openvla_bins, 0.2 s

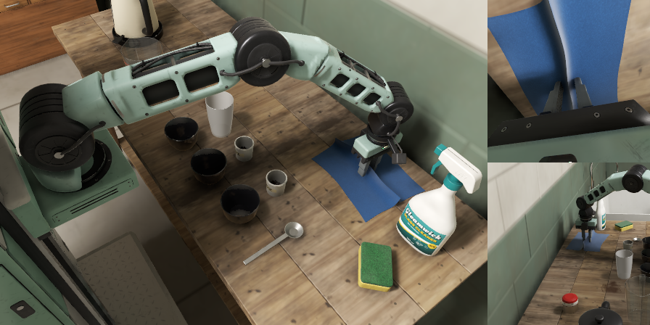R 323 16 1039, 0 64 76, -87 38 -32, 24. Camera 818, 0 -64 -77

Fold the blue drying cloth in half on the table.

128 124 123 128 128 128 54
